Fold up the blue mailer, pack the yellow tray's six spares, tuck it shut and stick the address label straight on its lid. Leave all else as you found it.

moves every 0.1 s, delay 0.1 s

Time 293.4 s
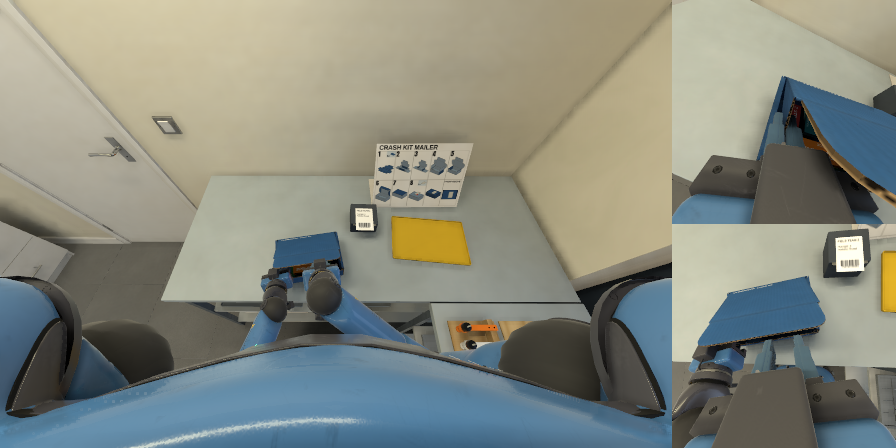C558 R485669314491583555599500516028e548656246 L447703329486553584597489524006e436648206 E500558

R472500520486500497500
R475503519488500498500
R485506514493500499500
R494508508
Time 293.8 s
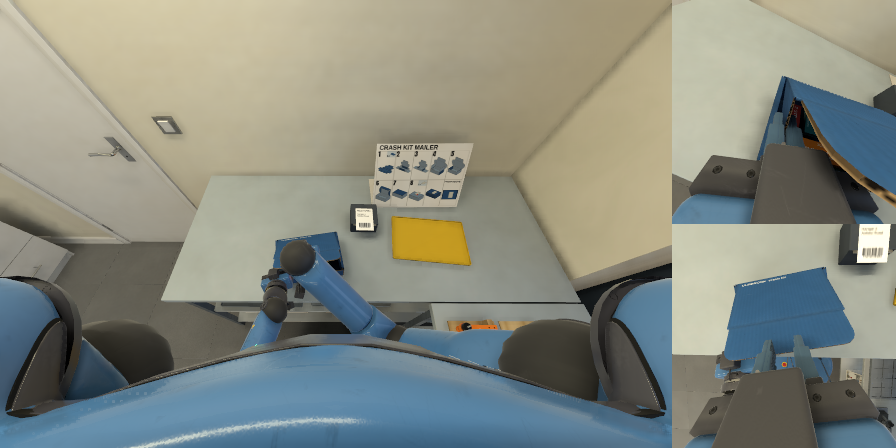C558 R474669321494593537599500516028e534653257 L447704329486553584597489524006e436648206 E500558

R499506503
hold
hold
hold
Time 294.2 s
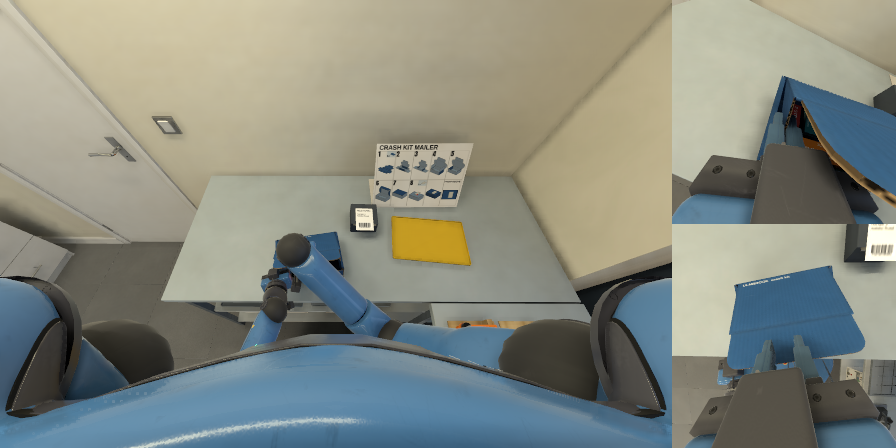C558 R473671323494593537599500516028e533653258 L447704329486553584597489524006e436648206 E500558

L500500500500500500522
hold
hold
hold
hold
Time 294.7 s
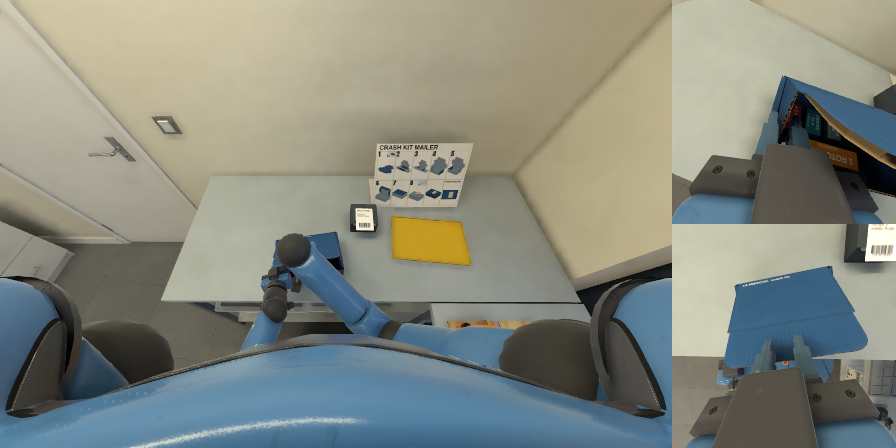C558 R473671323494593537599500516028e533653258 L447704329486553584597489524028e436648206 E500558

hold
hold
hold
L501497496
L501494491
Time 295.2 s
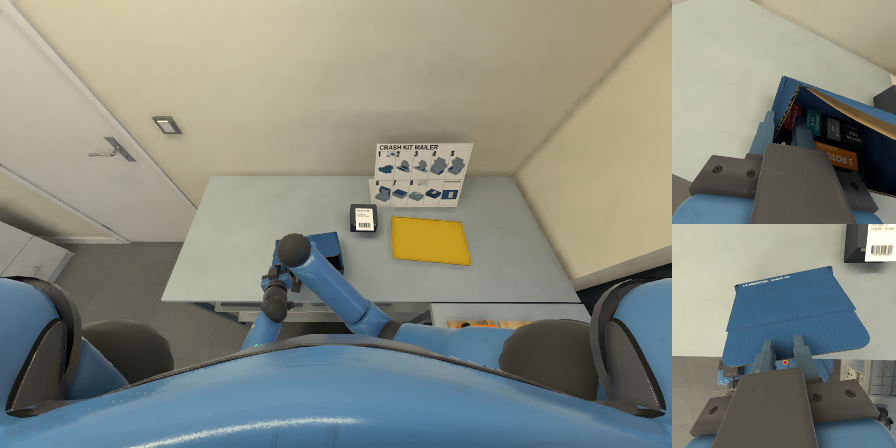C558 R473671323494593537599500516028e533653257 L447703328486553584597489524028e436648206 E500558

L501489482
L500485476499500500500
L491489479496501501500
L480494486494503503500
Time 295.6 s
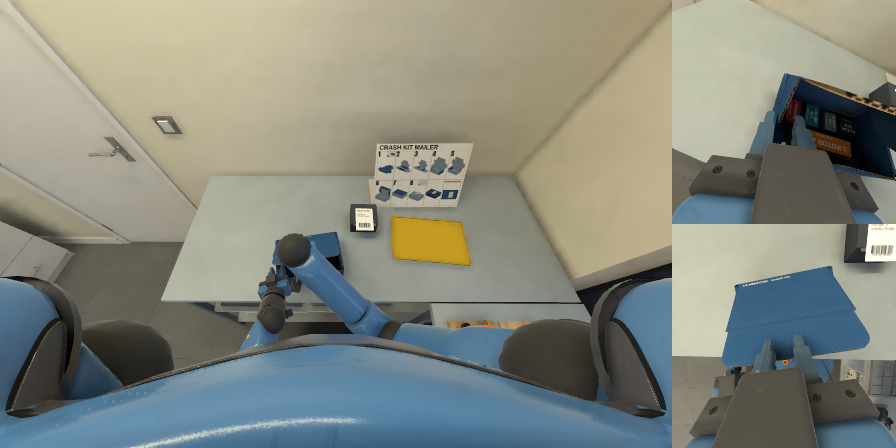C558 R474671323494593537599500516028e534653258 L446698320486555582597490523028e433643198 E500558

R500500500 L478497493493504503500
L480499498493505503500
L482501501493506504500
L486502504492508505500
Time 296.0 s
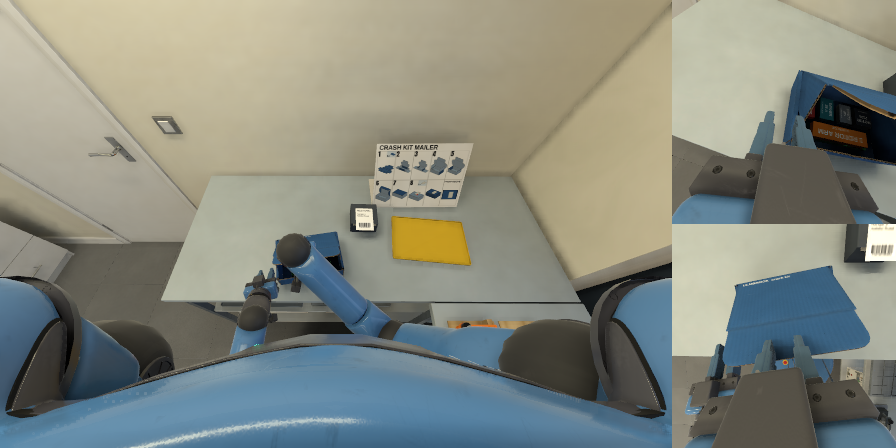C558 R473671323494593537599500516028e533653258 L436698318488563577598497517028e450643195 E500558

L491501508491512505528
L493501510490514506500
L495501511490515506500
L495501511490515506500
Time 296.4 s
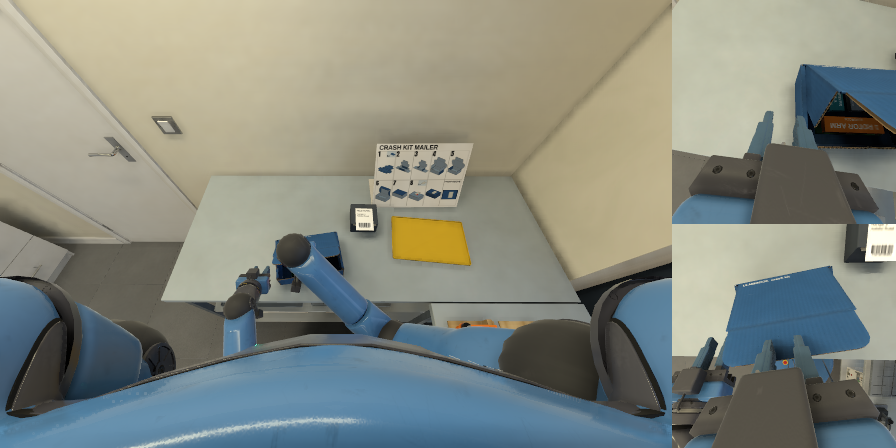C558 R473671323494593537599500516028e533653258 L433698322497573568600507497045e456648205 E500558

L495501510490515507500
L495501510490514507500
L495501510489514506500
L496501510489514506500
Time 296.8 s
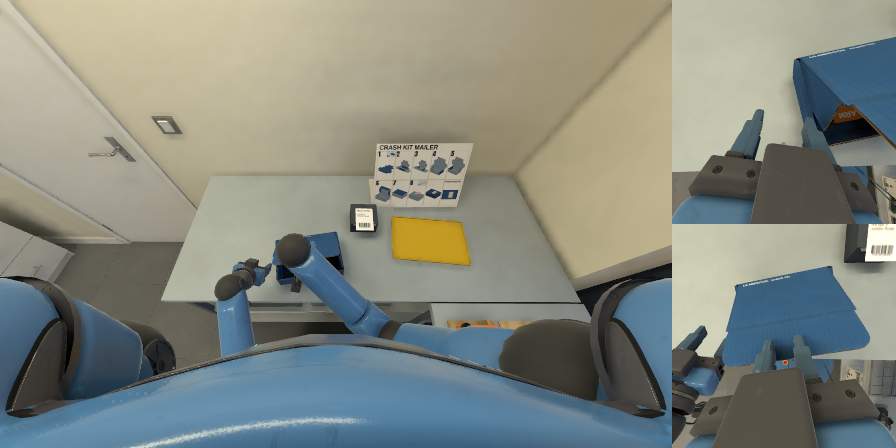C558 R473671323494593537599500516028e533653258 L431699327503583556595515473056e454652218 E500558

L496501509490514506500
L498502508491515505500
L501502506492516504500
L504502504494517503500
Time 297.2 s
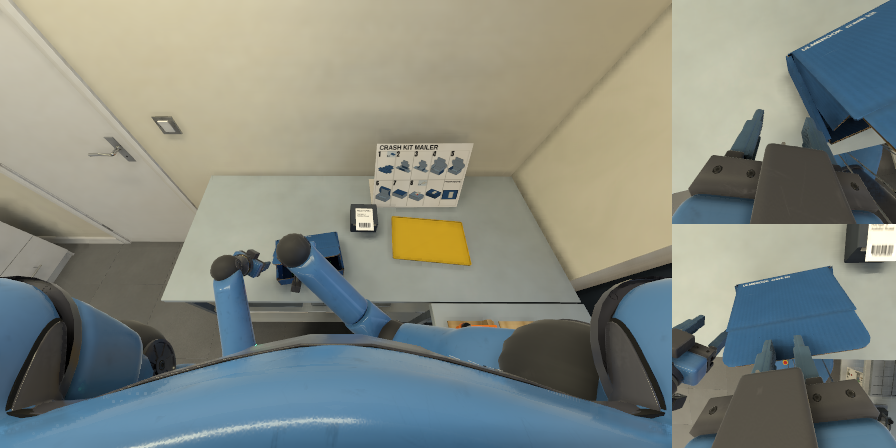C558 R473671323494593537599500516028e533653257 L430700330508590543585517450056e451655229 E500558

L505503503494517502500
L506503502494517501500
L507502502495518501500
L507502502495518502500
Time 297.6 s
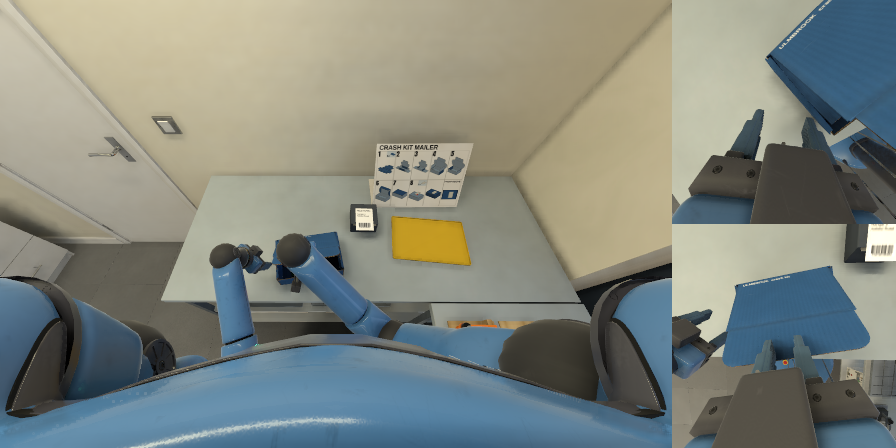C558 R473671323494593537599500516028e533653258 L433701331516593532568514428056e448656237 E500558

L506503501494517502500
L506503501494517502500
L505502502495518501500
L505502502494518501500
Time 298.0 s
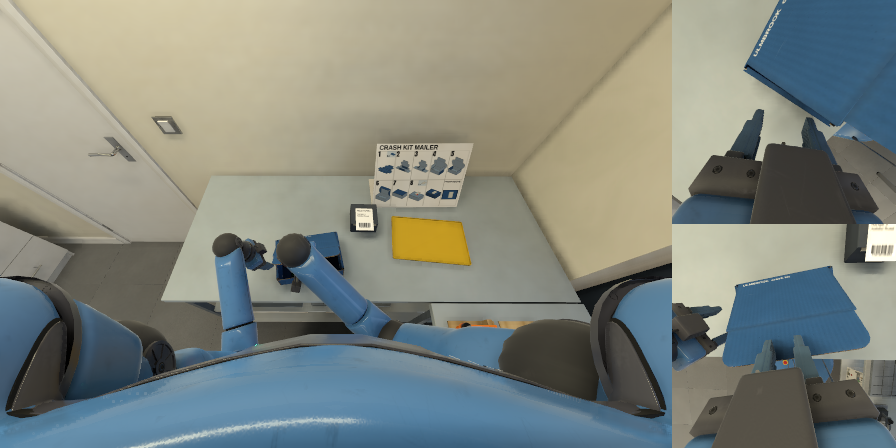C558 R473671323494593537599500516028e533653258 L435702332520596519545509411056e446656244 E500558

L505502502494517502500
L506503502495516502500
L507505501495516501500
L506507501496512501500
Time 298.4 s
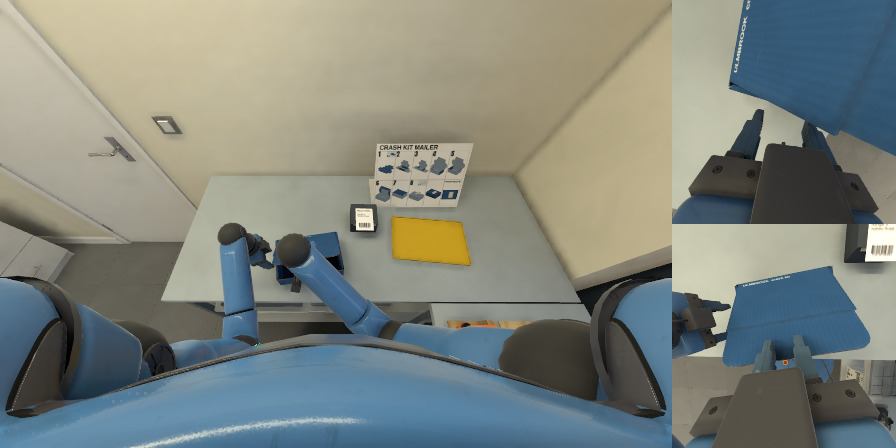C558 R473671323494593537599500516028e533653257 L438704333521598506521501402056e444656252 E500558

L505508500
L504507499500502500500
hold
hold
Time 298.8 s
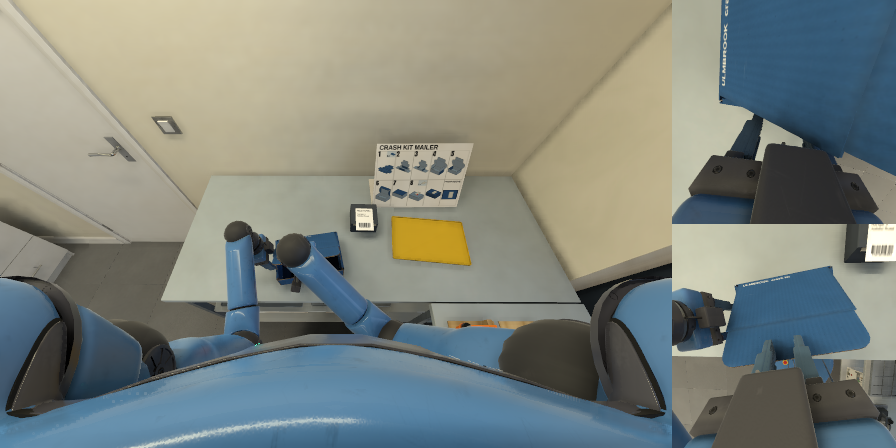C558 R473671323494593537599500516028e533653258 L440707333521598503515500401056e444656253 E500558

L500501500
L500503501
L501506501
L501507500
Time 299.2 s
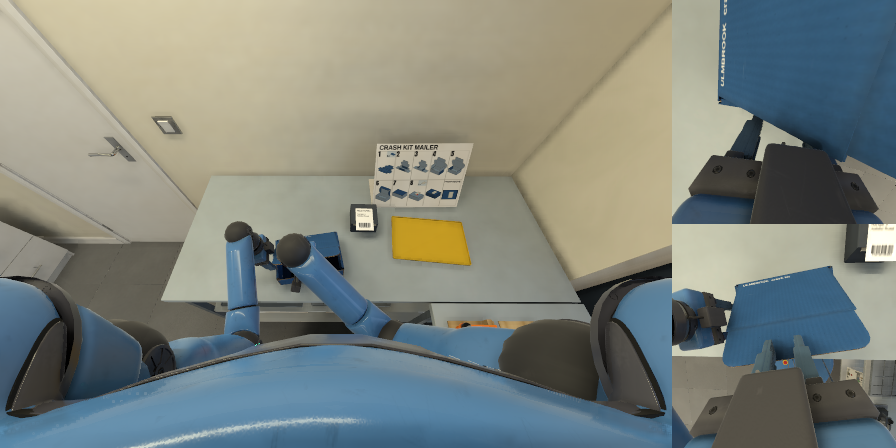C558 R473671323494593537599500516028e533653257 L440708333521598503516500401056e444656253 E500558

L501506500
L500504500
hold
hold
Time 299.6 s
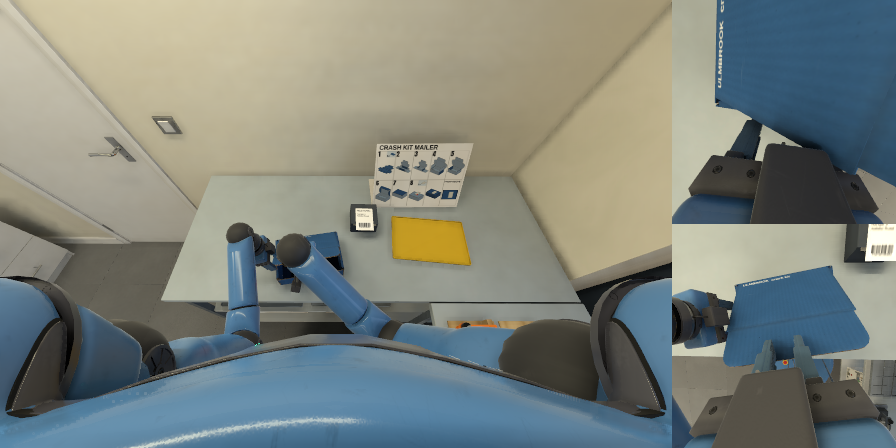C558 R473671323494593537599500516028e533653258 L440710333521598503516500401056e444656253 E500558

hold
R500500498 L500504499
R501500495499500500500 L500505499
R502501491 L500507499
R502503489499500500500 L500508500
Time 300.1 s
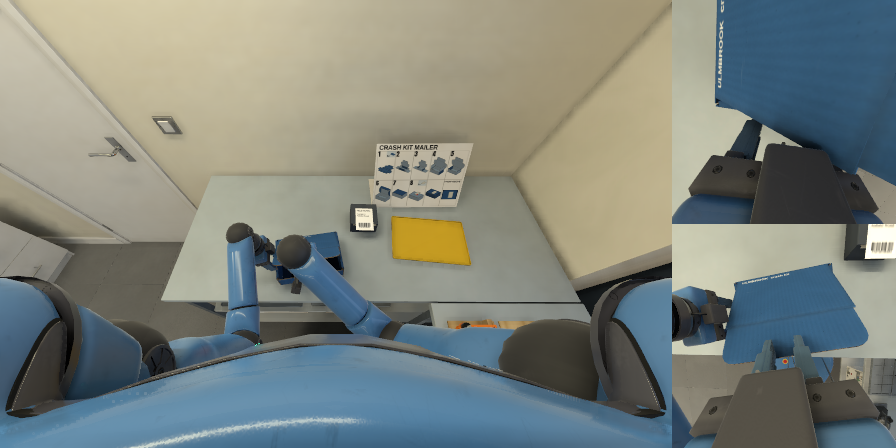C558 R474671321494593536599500516028e534653257 L440710334521598503516500401056e444656253 E500558

R502507491498500500500
R501510495
R500512497500500499500
R500512498502500500500
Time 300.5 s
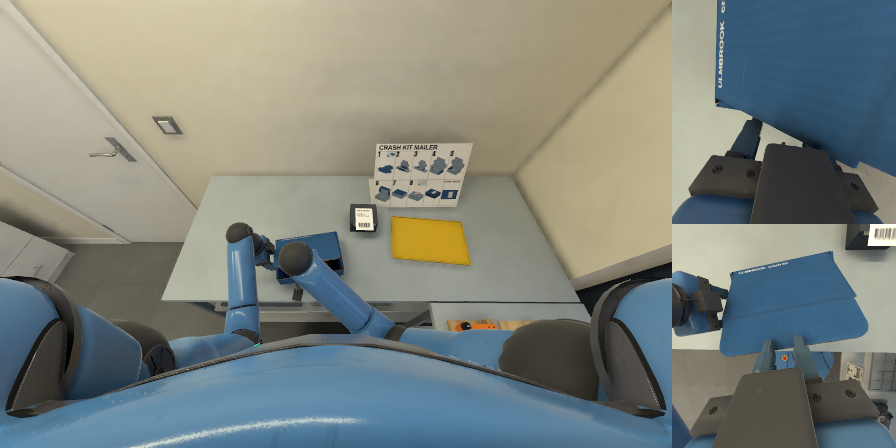C558 R474675317495594535599500516028e536654255 L440710334522598504516500401056e443656254 E500558

R500512499504500501500
R500511500505500501500
R500508502
hold
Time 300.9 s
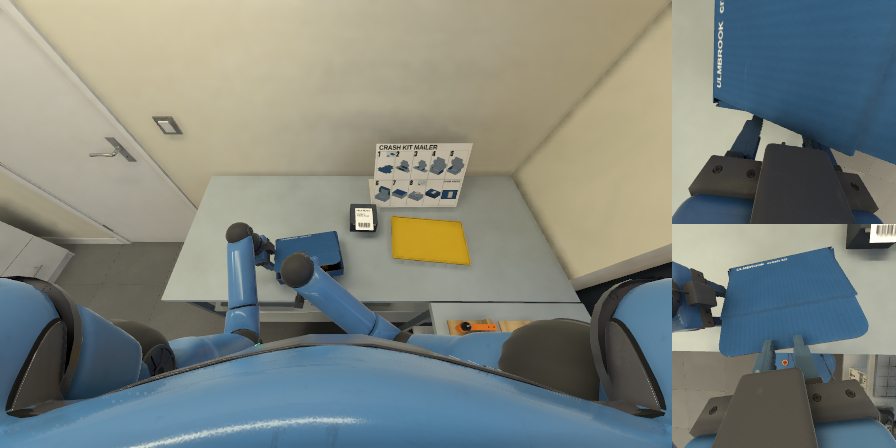C558 R475678316494591540599500516028e540655252 L440710334522598504516500401056e443656255 E500558

hold
hold
R500504504
R500506504501500501500
R500508504503499503500
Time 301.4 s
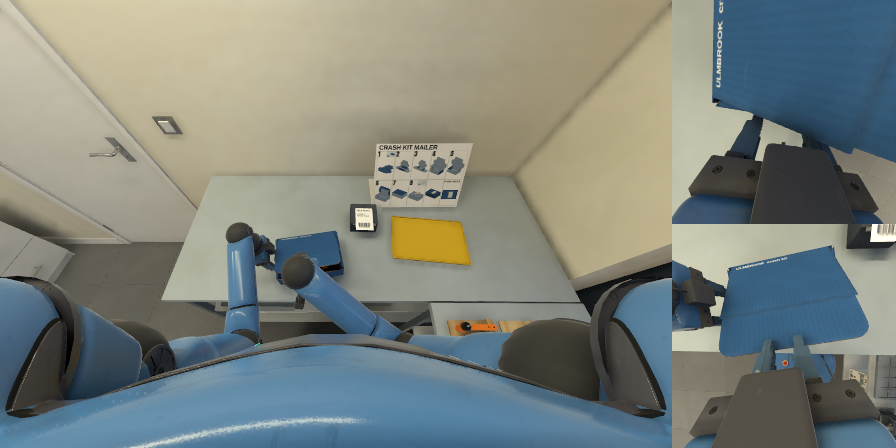C558 R475679315493591540599501516028e541655251 L440710334522598504516500401056e443656254 E500558

R500510503505497506500
R499511503506497507500 L500509499
R499511503506497507500 L500509499
R498512503506497506500 L500509499499500501500
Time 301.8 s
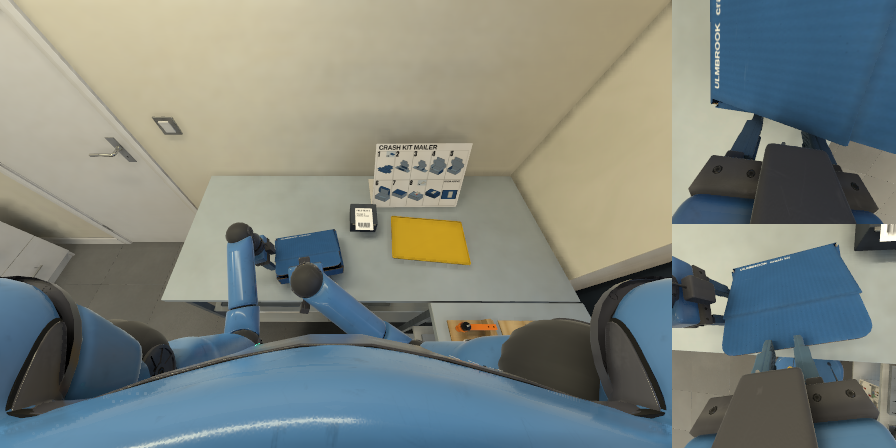C558 R475683315484587547598508520029e548656246 L439710335521598504516501401056e443656255 E500558

R497512504506497506500
R496512505505496506500
R496511504505497505500
R496509504504498503500
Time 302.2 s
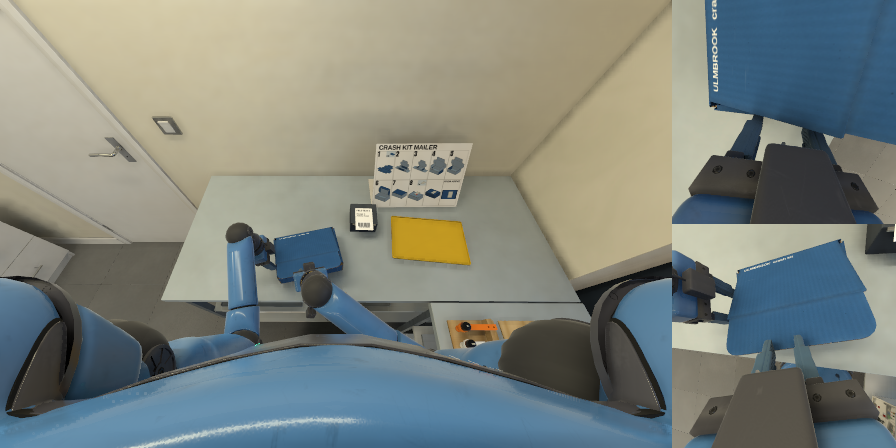C558 R476687314476582552596513524029e555656242 L439710335521598505517501401056e443656254 E500558

R495507505503498502500
R495505506502499502500
hold
hold
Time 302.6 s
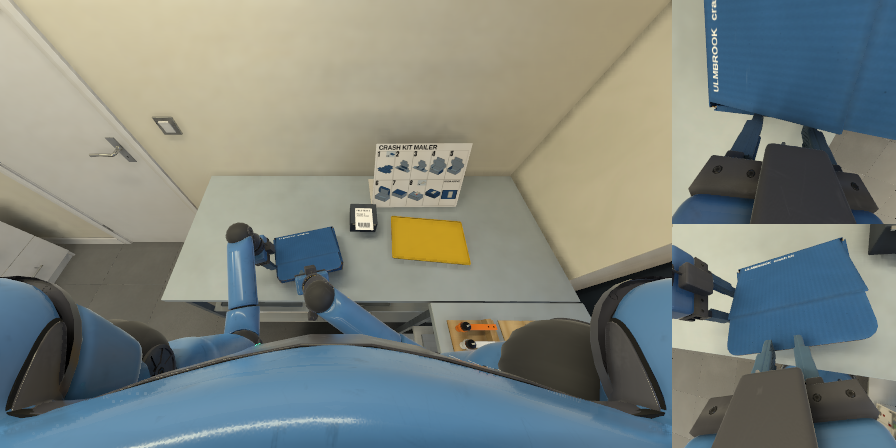C558 R476689314475581554596513525029e556656241 L439710335521598505517501402056e443656254 E500558

hold
L500505498
L500500498
L499491500
L497481506500501499460
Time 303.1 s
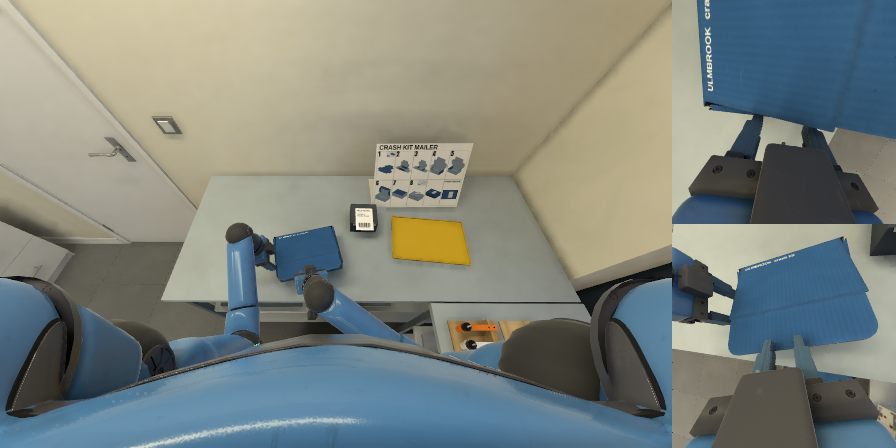C558 R475689314475580554596513525028e556656240 L440708333521598503517500401056e444656253 E500558

L494481517500499498460
L492487528500498497460
L491493534501497496500
L490495535501497495500
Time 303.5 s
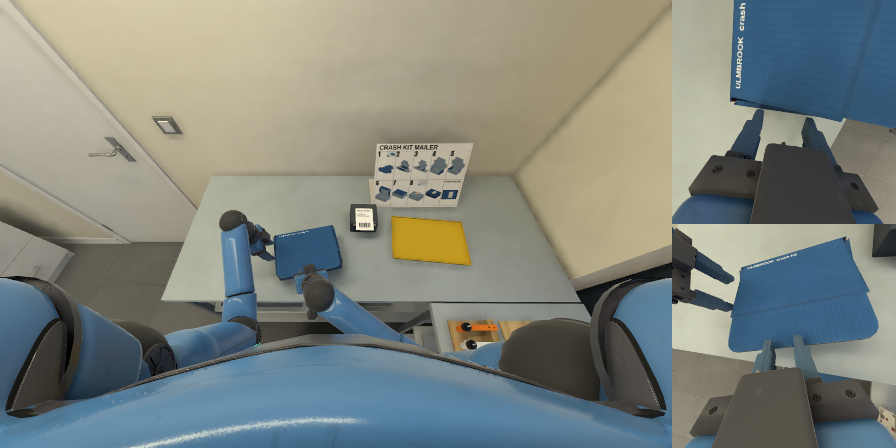C558 R475689315474580554596514526028e556656241 L436702345525597505519500402045e440654265 E500558

L494497534501497495460
L500498533502498495470
L512501531502499494500
L522503528502499493500
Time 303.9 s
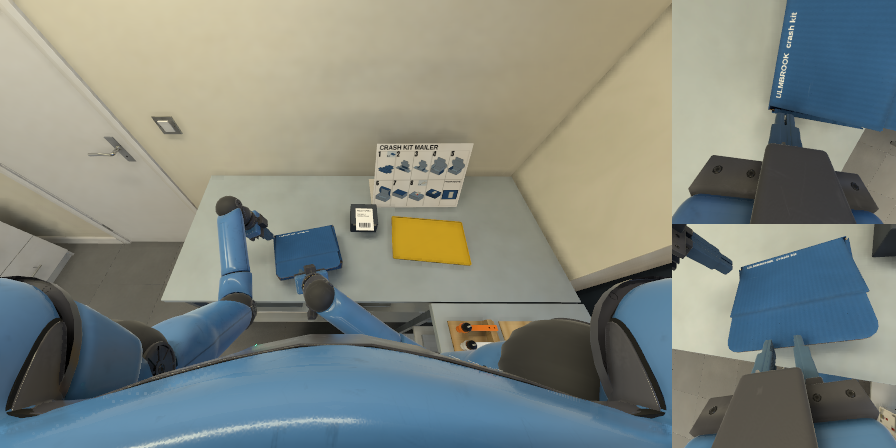C558 R475689315474580554596514525029e557656240 L437701359533594507522499402000e437649277 E500558

L526505525502499493500
L527506523502500494500
L529508519502500494500
L530511515502500495500
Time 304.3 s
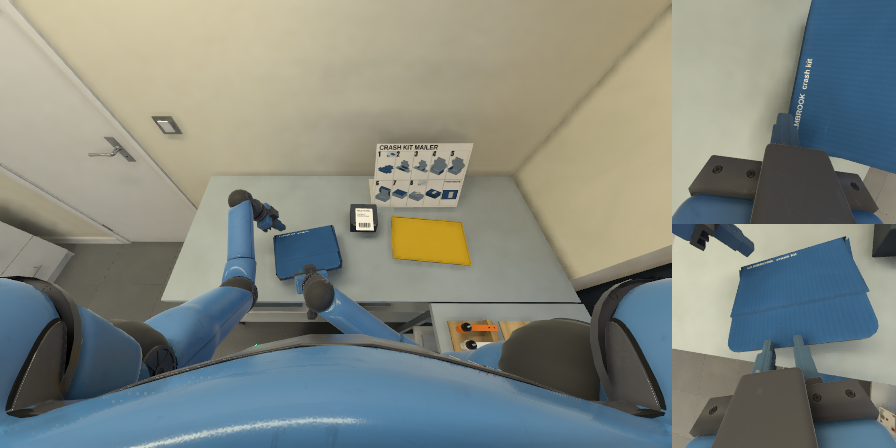C558 R475689315474580554596514526028e557656240 L449704369542590509522499403000e438646285 E500558

L532513511502500496500
L532513508502500496500
L529512503501500497500
L524510500501499498500
